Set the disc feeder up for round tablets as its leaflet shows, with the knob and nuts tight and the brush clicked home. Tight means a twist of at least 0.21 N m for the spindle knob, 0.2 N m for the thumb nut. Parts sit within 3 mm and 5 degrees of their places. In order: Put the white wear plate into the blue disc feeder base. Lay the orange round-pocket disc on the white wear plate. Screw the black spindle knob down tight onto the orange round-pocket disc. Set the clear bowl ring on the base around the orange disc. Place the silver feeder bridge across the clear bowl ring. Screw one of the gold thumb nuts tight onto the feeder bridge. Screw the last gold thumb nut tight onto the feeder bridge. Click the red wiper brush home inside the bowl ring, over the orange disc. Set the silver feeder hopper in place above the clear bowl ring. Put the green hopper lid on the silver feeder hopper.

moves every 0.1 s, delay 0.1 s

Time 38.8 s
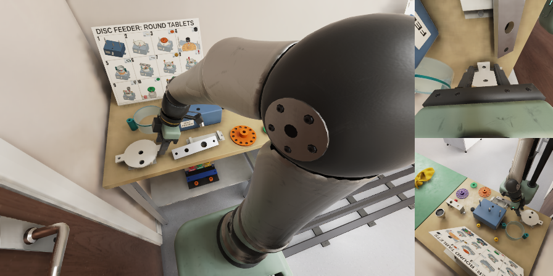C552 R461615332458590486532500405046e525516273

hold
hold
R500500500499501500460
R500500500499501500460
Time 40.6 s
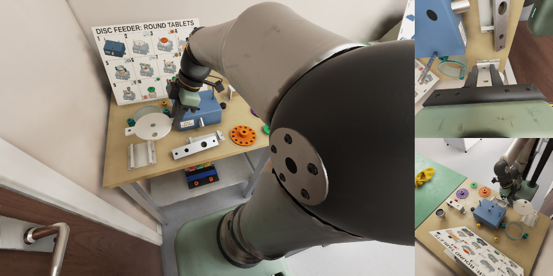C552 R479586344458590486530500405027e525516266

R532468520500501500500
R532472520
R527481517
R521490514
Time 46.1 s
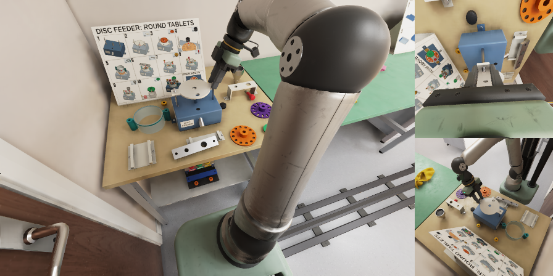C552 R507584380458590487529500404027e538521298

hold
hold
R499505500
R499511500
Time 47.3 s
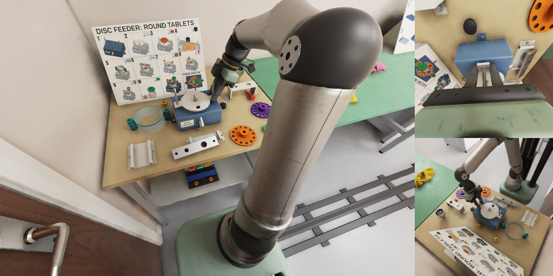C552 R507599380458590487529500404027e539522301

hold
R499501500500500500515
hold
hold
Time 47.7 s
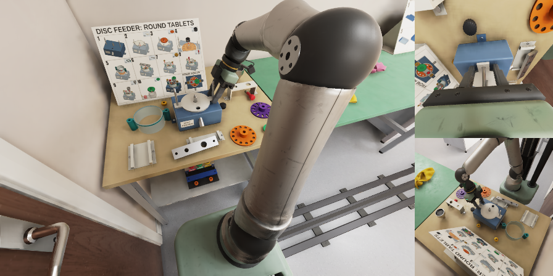C552 R507599380458590487529500404042e538522301

R500501500
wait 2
R503495501
R507487502
R513477504502498500500
R518473505504494500500
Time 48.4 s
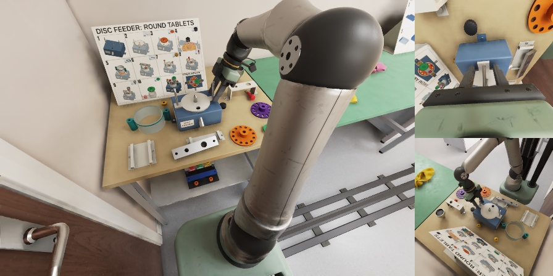C552 R509595381458590487530500404042e539521300

R523481500509487500500
R526493493515479500507
R526502485521470499500
R524508480524464498500
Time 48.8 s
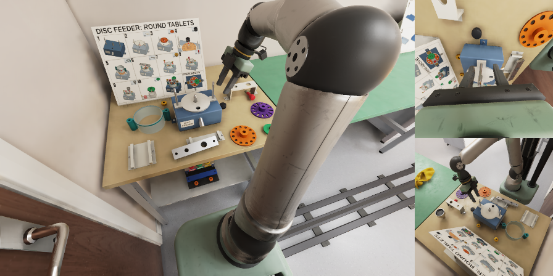C552 R519589380460592494552517416049e538519292

R521509477525461496500
R519509476525460494500
R517509475525460492500
R516509475524460491500
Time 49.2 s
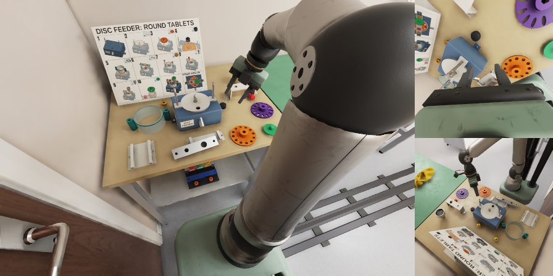C552 R529593368467594510592534479049e531516276

R515509474522459489500
R515509472521460487500
R515508470520463487500e477504464
R514508469517467488500
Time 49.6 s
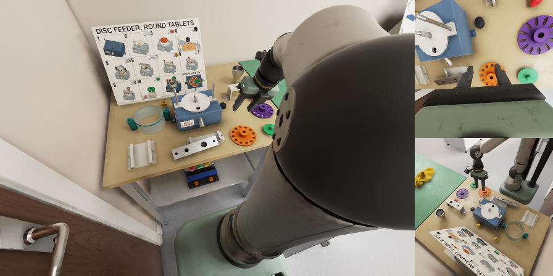C552 R535597357473594522591517537049e522516260

R511509473511478491500
R508508478505488495500
R505507485502495498500
R503506491500499499500
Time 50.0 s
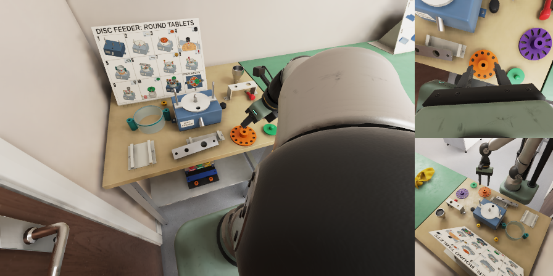C552 R539600346476593529578501563049e517518250

R501505496
R500504499
hold
hold
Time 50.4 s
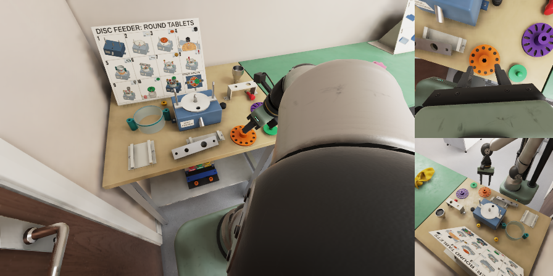C552 R540602345476593529578500563049e517518250

hold
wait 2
Re495500502
Re490501504
Re487501506
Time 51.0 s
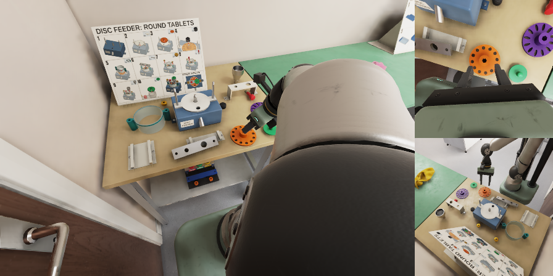C552 R540602345476593529578500563049e515519251

Re485501507
Re485501507
Re485502507
Re485503508
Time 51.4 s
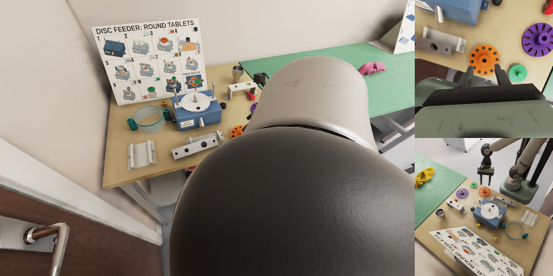C552 R540602345476593529578500563049e509519255

Re485503509
Re484503509
Re484503509
R499498500501495497500
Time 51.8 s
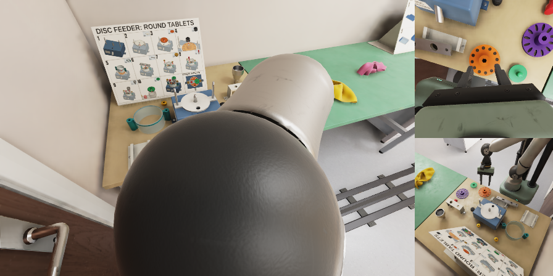C552 R540602345476593529578500563049e502521259

R499496500503489492500
R497496499504479485500e485506493
R496498500504470479500e477509494
R496499501503465476500e477510493
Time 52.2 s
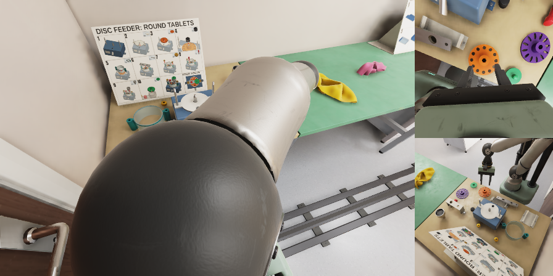C552 R539601345485595528559485579049e495523256

R497499500501464476500e481510491
R497499500499464476500e483510491
R497500501497464476500e486508491
R496500501495464476500e489507492
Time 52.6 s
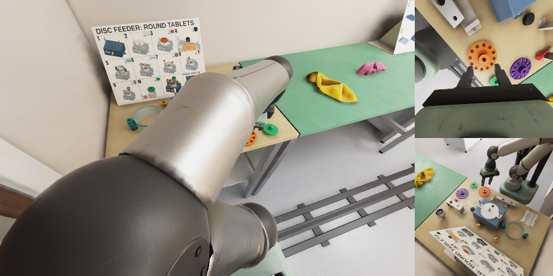C552 R537600345506596526500473596049e488527252

R496499501493464477500e490507492
R495500501492468480500e493506493
R496500501493474483500e492506496
R495501501495483489500e492504498
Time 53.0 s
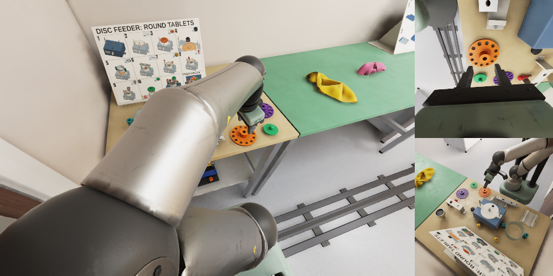C552 R535600345524594524447492584049e484530249

R494503502497492495500e496502500
R496504502499497498500
R499503501
hold
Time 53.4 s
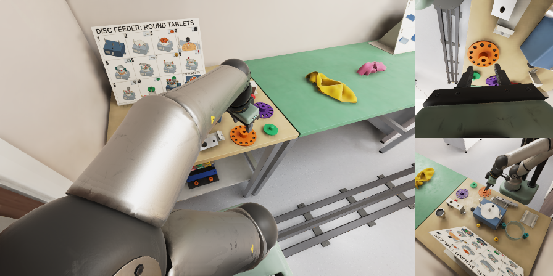C552 R534602346529593524436500577049e483531250

R500501500
hold
hold
hold
R502506502
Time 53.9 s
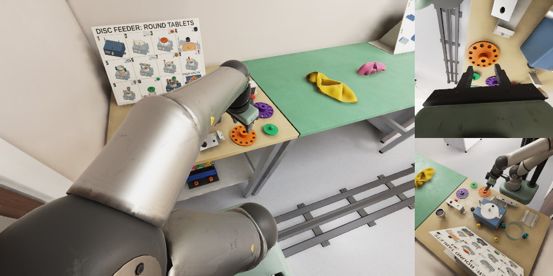C552 R534602346529593524436500577049e483530250

R504512503
R506518504
R507521504e506494514
R507520505e505494515
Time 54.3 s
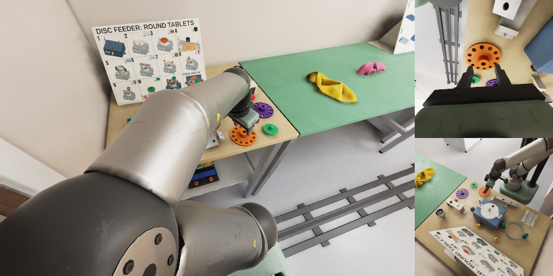C552 R536609348529593524436500577049e486528254

R505517504e506495513
R504513503e506497509
R503508502e504498506
R501504501500500500500e502499504
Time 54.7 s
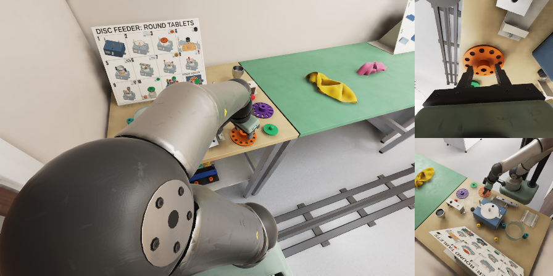C552 R538615349529593524437500577049e488526258

R500503500e501499502
Re501500501
hold
R500499501500500500460
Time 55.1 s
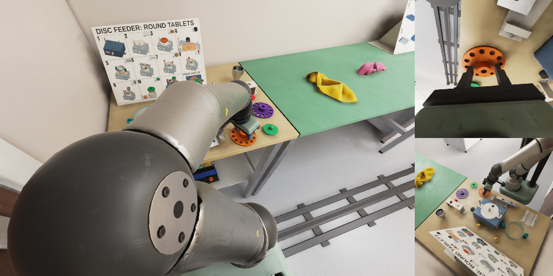C552 R538616349529593524437500577049e488526259

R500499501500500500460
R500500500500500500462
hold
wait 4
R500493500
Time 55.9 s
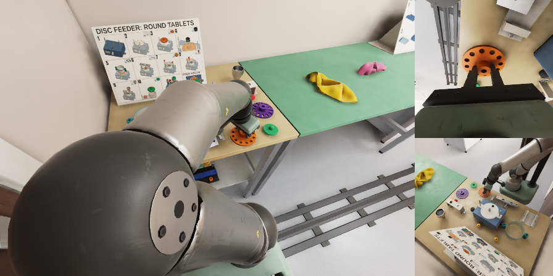C552 R538616349529593524437500577028e488526259

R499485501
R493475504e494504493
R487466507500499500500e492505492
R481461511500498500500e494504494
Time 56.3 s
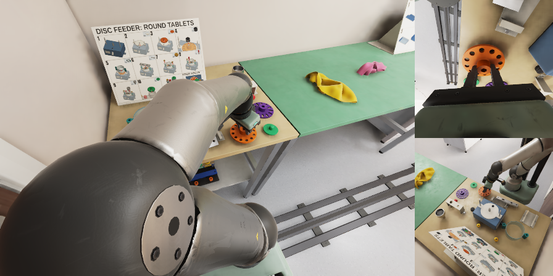C552 R536607351529593524436500577029e486528256

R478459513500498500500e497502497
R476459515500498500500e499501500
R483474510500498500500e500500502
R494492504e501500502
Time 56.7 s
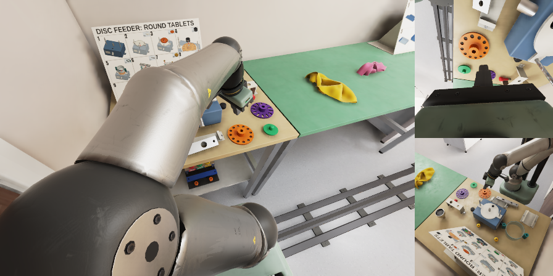C552 R526590356528593525434500575000e485528255

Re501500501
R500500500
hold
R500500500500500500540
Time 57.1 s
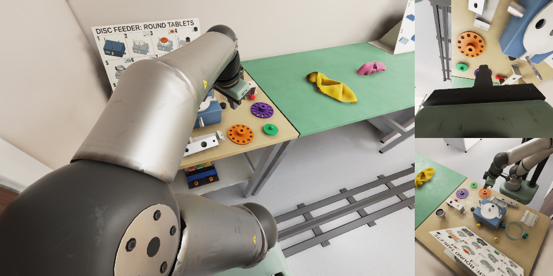C552 R526589357528593525433500575000e485528255

R501500498500500500540
R501499496500500500531
R503505491500502500500
R507516486500504500500
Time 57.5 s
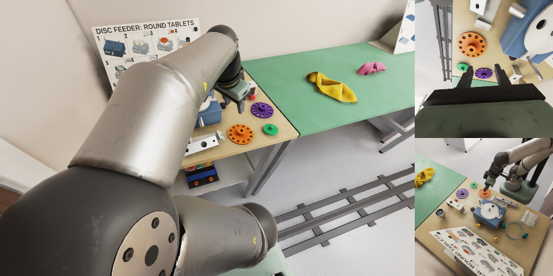C552 R526590354529593525434500575049e485529253

R509523484500504500500e492506494
R510523485500504500500
R508519489500503500500
R506513493
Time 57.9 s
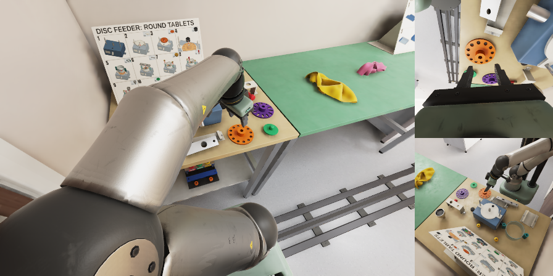C552 R530599348530593523439500579049e483531251

R504508497
R502505499
R501503500
hold
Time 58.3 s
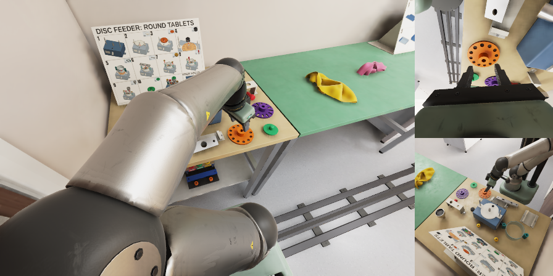C552 R532602348530593523439500579049e483530251

hold
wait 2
R502506501
R504512503e501498507
R506517504500499500500e502497511
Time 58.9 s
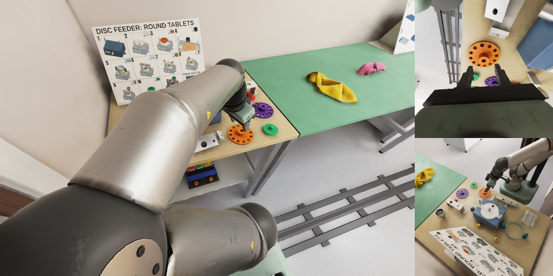C552 R532604348530593523439500579049e484530253

R506520505
R506520505
R505517505
R504513503
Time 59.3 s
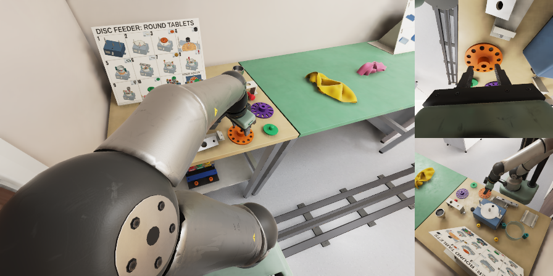C552 R535612350530593523438500579049e486527258

R503508502
R502504501
R501503501
hold
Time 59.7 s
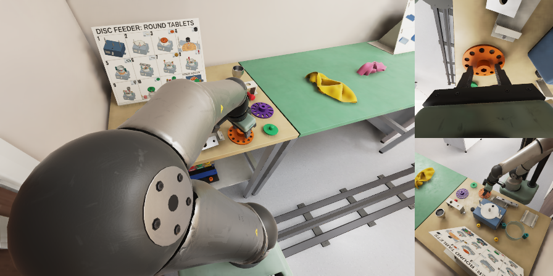C552 R536616351530593523438500579049e488526260

hold
R500500500500500500460
R500500500500500500460
R500500500500500500462
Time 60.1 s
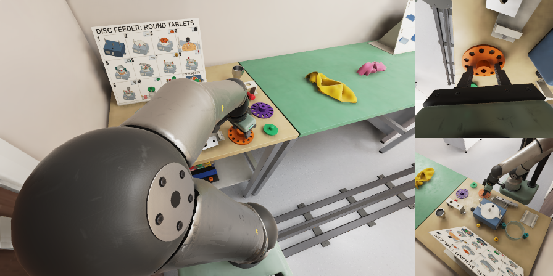C552 R536616351530593523438500579029e488526260

hold
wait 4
R500493500e496502497
R499484500e495503494
R494472503500499500500e495504491
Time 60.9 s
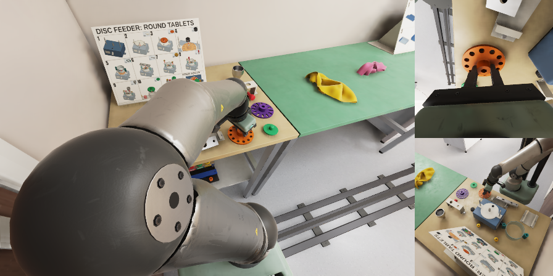C552 R536614351530593523438500579028e487527259

R489463507e495504491
R483458510500498500500e496503494
R479456512500498500500e498502497
R477457514500497500500e500501500
